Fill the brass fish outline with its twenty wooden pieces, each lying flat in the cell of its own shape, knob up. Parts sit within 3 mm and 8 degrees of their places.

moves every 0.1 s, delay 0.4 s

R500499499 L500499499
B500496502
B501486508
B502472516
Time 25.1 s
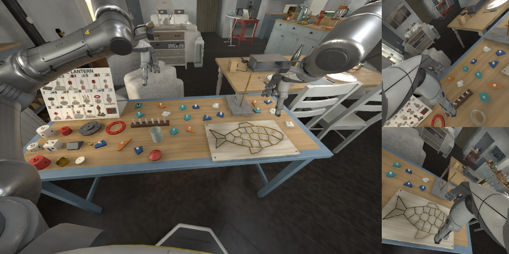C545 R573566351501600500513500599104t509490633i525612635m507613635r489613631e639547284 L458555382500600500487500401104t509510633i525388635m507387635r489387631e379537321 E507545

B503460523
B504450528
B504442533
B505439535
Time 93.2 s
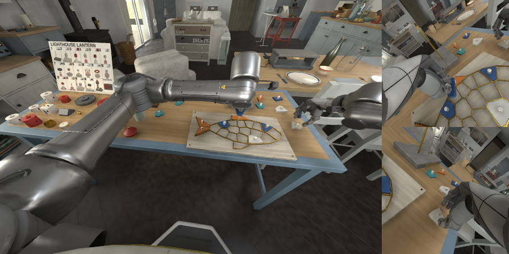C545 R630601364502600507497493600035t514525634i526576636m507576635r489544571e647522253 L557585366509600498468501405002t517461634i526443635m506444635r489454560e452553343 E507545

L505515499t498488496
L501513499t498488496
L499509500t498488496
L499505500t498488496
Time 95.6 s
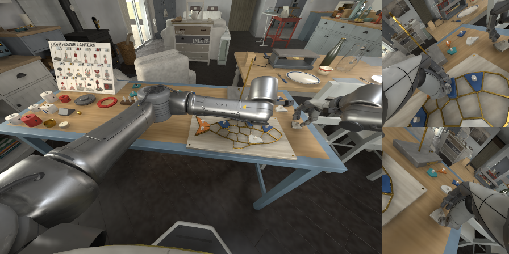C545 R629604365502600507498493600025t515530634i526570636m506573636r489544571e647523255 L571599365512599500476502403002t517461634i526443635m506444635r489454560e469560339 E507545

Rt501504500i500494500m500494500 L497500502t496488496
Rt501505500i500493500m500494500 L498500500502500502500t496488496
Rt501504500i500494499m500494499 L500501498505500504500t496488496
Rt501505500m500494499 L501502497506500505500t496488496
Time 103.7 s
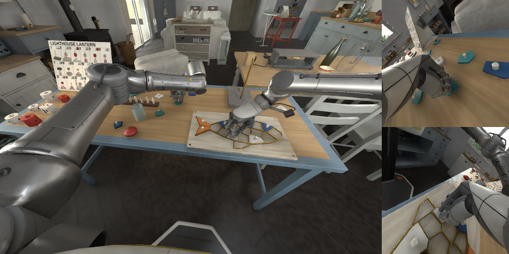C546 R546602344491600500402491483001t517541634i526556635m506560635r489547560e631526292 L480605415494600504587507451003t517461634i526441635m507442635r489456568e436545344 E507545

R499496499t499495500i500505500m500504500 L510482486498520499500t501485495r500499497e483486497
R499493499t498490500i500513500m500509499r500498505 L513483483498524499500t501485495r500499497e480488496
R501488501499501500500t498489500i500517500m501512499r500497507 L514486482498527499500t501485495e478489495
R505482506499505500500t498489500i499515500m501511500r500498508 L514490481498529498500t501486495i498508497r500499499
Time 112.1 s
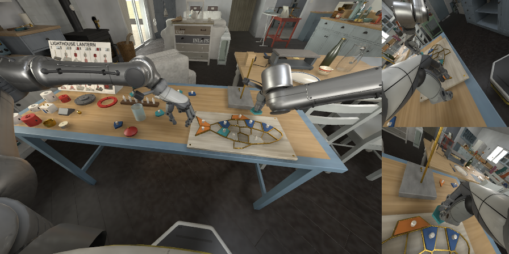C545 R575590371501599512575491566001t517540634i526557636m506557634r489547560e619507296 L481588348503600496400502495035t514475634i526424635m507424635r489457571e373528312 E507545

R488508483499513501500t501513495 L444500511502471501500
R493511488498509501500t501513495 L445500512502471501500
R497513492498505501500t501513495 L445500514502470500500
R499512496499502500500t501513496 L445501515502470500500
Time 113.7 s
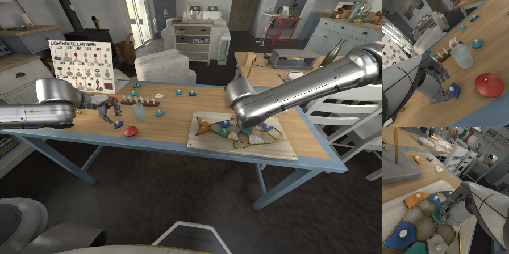C545 R562598353503599511597495522001t517540634i526557636m506557635r489547560e606508307 L407599366502600507483507402035t514475634i526424635m506424635r489457571e351524269 E507545

Rt501513495
Rt501513495
Rt501513495
Rt501513496
Rt501513496
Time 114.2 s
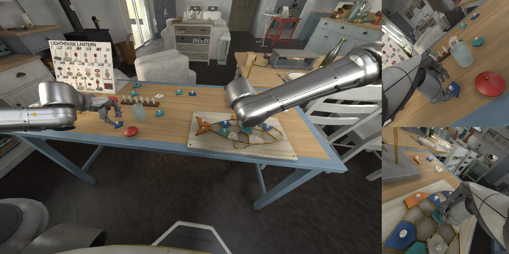C545 R562598353503599511597495522001t517540634i526557636m506557635r489547560e606508307 L407600366501600507483507402035t514475634i526424635m506424635r489457571e351524270 E507545

Rt501513496
Rt501513496
R502500499t501513496 L502498499
Rt501513496
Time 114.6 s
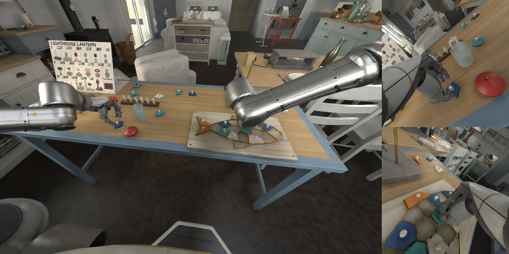C545 R562598353503599511597495522001t517540634i526557636m506557635r489547560e606508307 L407600366501600507483507402035t514475634i526424635m506424635r489457571e351524270 E507545

R502500499t501513495
Rt501513495
Rt501513495
Rt501513496 L501499499t500499500i500501500m500502500
R500499499502502500500t501513496 L501502499t501495500i500505500m500505500
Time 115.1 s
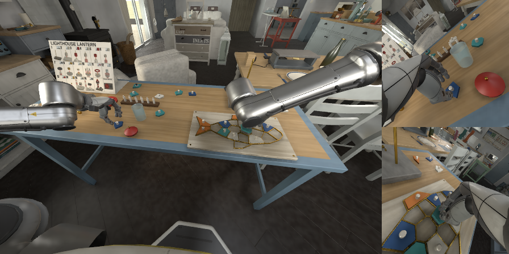C545 R563598353503599511597495522001t517540634i526557636m506557635r489547560e607508307 L407600366501600507483507402035t514475634i526424635m506424635r489457571e351524270 E507545

R499500498504503499500t501513496e499510505 L501505499m500505500
R496502498504503498500t501513496e515549510 L500507498i500505500m500505500
R501501498504504499500t501513496e528576507 L500507498t501496500i499505500m500505500
R507502499503504500500t501513496 L501507499i500505500m500505500
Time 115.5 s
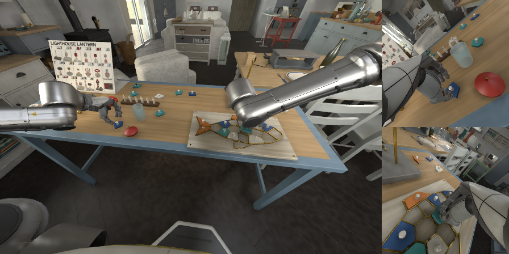C545 R563598353503599512597495522001t517540634i526557636m506557635r489547560e606508307 L407600366501600507483507402034t514475634i526424635m506424635r489457571e351524270 E507545

R505504499t501513495 L501505499t501497500i500505500m500505500
R500504498t501513495 L499504498t501497500i500505500m500505500
R500504498t501513495e499511502 Lt501496500i500505500m500505500
R501503498t501513496e501511501 L501500499i500505500m500505500
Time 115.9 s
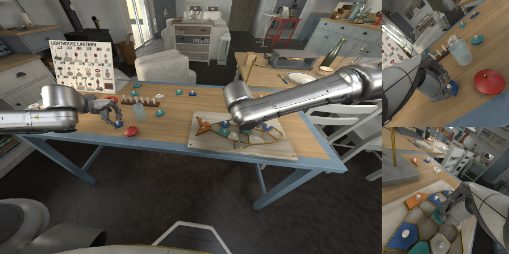C545 R563598353505598517598492516001t517540634i526557636m506557635r489547560e614528309 L407603366501600507483507402022t515469634i526431635m506431636r489457571e351525271 E507545

R502502497t501513496e502508500 Lt501496500i500505500m500506500
R502500496e501508500 Lt501496500i500505500m500506500
R501500497499500499500 Li500505500m500506500
R500501499496500498500e494498504 Lt500499500i499501500m500501499
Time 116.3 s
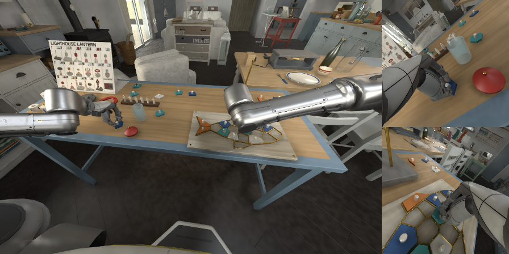C545 R563600353506598518598491515001t517540634i526557636m506557635r489547560e614530310 L407605366501600507483507402014t516466634i526436635m506436636r489457571e351526271 E507545

R500502501494500498500t501513495e489494506 Lt501493498i499503499m500503498r500500499
R499502502493500497500t501513495e488491507 Lt501488495i498505497m500504496r500500497
R500502502493500497500t501513495 Lt501486495i498507497m500506497
Rt501513496e492495504 Lt501486496i498508497m500507497r500500497
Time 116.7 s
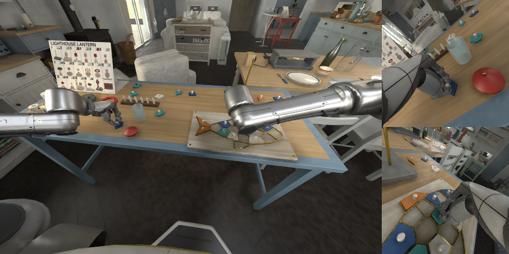C545 R563601352507598516598491515001t517540634i526557636m506557635r489547560e614532310 L407605366501600507483507402005t516463634i526441636m507443636r489457571e351526271 E507545

Rt501513496 Lt501487496r500500497
R501499499t501513496 Lt501487496r500500497
Rt501513496 Lt501487496r500500497
Rt501509498i498494498m500496499 L501498499t501487496r500499497
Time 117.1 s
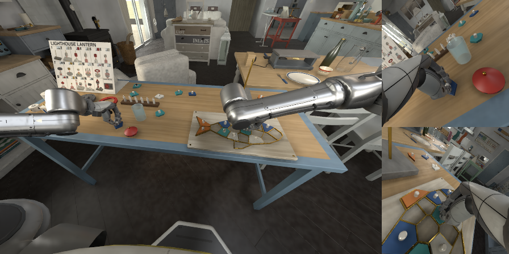C545 R563602353511599506598488516001t517540634i526557636m506557634r489547560e610529312 L407605366501600507483507402003t517461633i525441635m507443635r489457569e351526271 E507545

Rt500502500i500499500m500499500e497497501 L501494499t501487496r500499497
Rt500499500i500501500m500501500e495491501 L500489499t501487496r500499497
R501499499 L500483499t501487496
Rt500499499i500502499m500501499e497491500 L501479499t501487496r500499498
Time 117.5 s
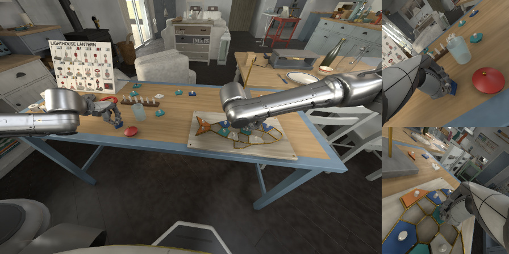C545 R563602353511599506598488516001t517540634i526557636m506557635r489547560e610529312 L407605366501600507483507402003t517461634i526441636m507443635r489457565e351526271 E507545

Rt500499500m500501500 L501478499t501487496
R501497499t499496500i500503500m500504500e496490500 L503478499500501500500t501487496r500498499
R501493500t499492500i500510500m500510500r500498504e495486499 L510477499499504500500t501487496m499506497
R502488501t498489500i499514499m500513500r500499506e496483497 L520474499499508501500t501487496
